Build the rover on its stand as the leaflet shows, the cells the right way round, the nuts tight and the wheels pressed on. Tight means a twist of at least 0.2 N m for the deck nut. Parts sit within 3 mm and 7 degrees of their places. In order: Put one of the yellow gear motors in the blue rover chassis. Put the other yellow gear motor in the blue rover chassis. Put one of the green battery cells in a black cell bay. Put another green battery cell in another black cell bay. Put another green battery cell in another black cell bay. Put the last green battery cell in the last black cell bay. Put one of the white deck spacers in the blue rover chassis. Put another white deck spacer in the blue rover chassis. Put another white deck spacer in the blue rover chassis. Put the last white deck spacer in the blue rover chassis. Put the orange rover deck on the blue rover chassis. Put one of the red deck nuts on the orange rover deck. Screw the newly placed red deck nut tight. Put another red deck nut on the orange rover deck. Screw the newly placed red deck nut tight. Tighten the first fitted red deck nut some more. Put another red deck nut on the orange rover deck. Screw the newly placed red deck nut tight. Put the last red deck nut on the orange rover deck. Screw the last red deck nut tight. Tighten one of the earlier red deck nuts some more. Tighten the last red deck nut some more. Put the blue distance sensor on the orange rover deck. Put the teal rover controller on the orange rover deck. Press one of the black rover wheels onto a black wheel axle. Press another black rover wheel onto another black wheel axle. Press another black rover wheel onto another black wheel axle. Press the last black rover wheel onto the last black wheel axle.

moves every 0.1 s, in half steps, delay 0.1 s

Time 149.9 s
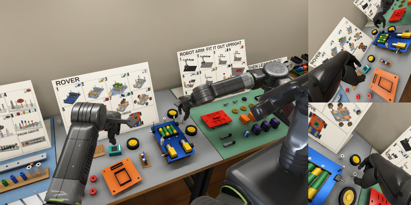C540 R533677436501600499462502593016t515525624i515568625m506544574r490540566l478540559e620619434 L466641373500600501487501401016t515475624i515431626m506456574r490460566l479461560e456617275

R504520498
R503522499
R503520499
R503514499
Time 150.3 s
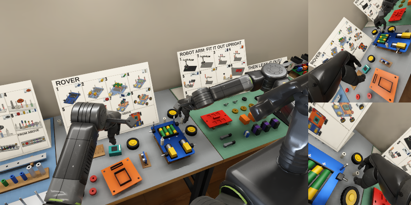C540 R533681436501600499462502593016t515525624i515568625m506544574r490540566l478540559e619621434 L466641373500600501487501401016t515475624i515431626m506456574r490460566l479461560e456618275

R503508499
R503504499
hold
hold
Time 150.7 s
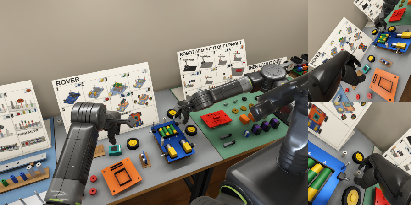C540 R533683436501600499462502593016t515525624i515568625m506544574r490540566l478540559e619622434 L465641373500600501487501401016t515475624i515431626m506456574r490460566l479461560e456618275

hold
Rt500505500i500496500
hold
Ri500495500
Rt500504500i500495500
Rt500503500i500495500
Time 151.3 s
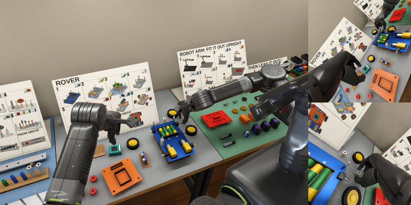C540 R533683436501600499462502593010t515529624i515565625m506543574r490540566l478540559e619623434 L465641373500600501487501401016t515475624i515431626m506456574r490460566l479461560e456618275

Rt500503500i500495500
Rt500504500i501495500
Ri501495500
Rt500501500i500498500
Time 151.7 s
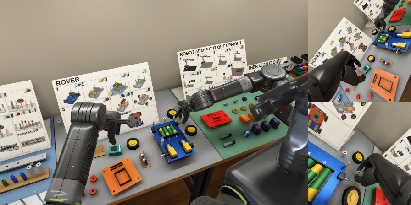C540 R533683436501600499462502593004t515532624i516559626m506543574r490540566l478540559e619623434 L465641373500600501487501401016t515475624i515431626m506456574r490460566l479461560e456618275

Rt500504499i500494498m500500499r500500498l501500499
Rt501508497i501491496m501500497r500500497l501500497
hold
Rt501510497i502491497m500500497r500500497
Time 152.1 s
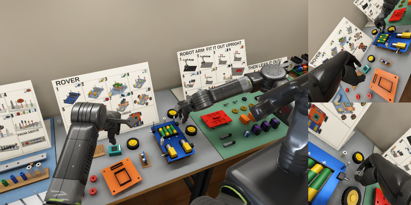C540 R533683436501600499462502593003t515532624i516557625m506544573r490540565l479540558e619623434 L465641373500600501487501401016t515475624i515431626m506456574r490460566l479461560e456618275

Rm500500497r500500497l500500498
Rm500500497l500500498
Rm500500497r500500497l500500498
Ri501491497m500500497r500500497l500501498
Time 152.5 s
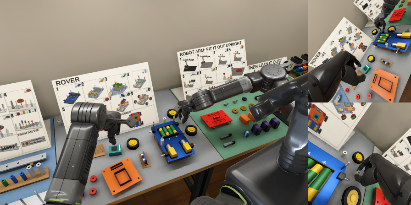C540 R533683436501600499462502593002t516534624i517557625m507544569r490540561l479540555e619623434 L465641373500600501487501401016t515475624i515431626m506456574r490460566l479461560e456618275

hold
R501494498m500500497r500501497l500501498
R501488498
R502480501m500500497l500501498
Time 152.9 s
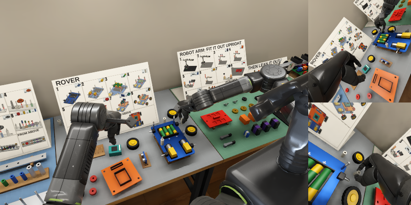C540 R533683435501600499462502593002t516534624i516557625m507544566r490540558l478541553e619622434 L465641373500600501487501401016t515475624i515431626m506456574r490460566l479461560e456618275

R503474502
R506462499m500501498r499501499
R507450493
R507434485e500460493
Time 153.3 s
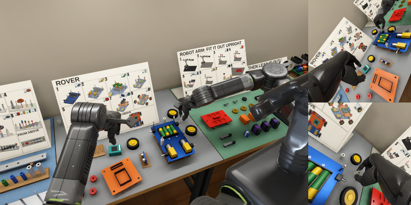C540 R533678436501600499462502593002t516534624i516557625m507544563r490541557l478542551e619620434 L465641373500600501487501401016t515475624i515431626m506456574r490460566l479461560e456618275

R507424478r500502499
R506426464
R505438448
R501450435
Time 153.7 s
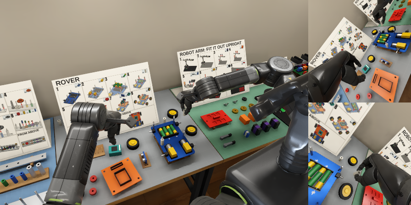C540 R534664430501600499462501593002t516534624i516557625m507545563r490543556l478542551e620613432 L466641373500600501487501401016t515475624i515431626m506456574r490460566l479461560e456618275

R499458428
R496468424e465470485
R498472425 Le501494498
R498480432
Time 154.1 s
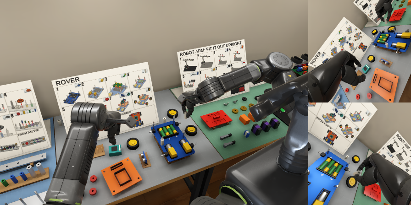C540 R533657416501600499462501593002t516534624i516557625m507545563r490543556l478542551e615607430 L465641373500600501487501401016t515475624i515431626m506456574r490460566l479461560e456618275

R497486441
R496502455
R493508467
R492512476
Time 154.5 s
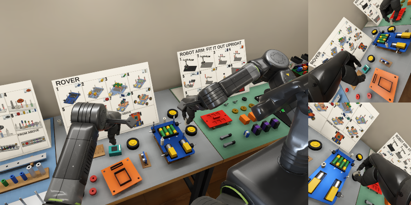C540 R532655406501600499462501593002t516534624i516557625m507545563r490543556l478542551e609603427 L466641373500600501487501401016t515475624i515431626m506456574r490460566l479461560e456617275

R492514479
R496510483
R500506488
hold
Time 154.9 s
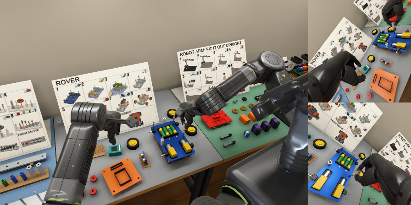C540 R530658402501600499462502593002t516534624i516557625m507545563r490543556l478542551e604604426 L465641373500600501487501401016t515475624i515431626m506456574r490460566l479461560e456617275

hold
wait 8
R500500500503500499500
R500502500
R500502500506500499500
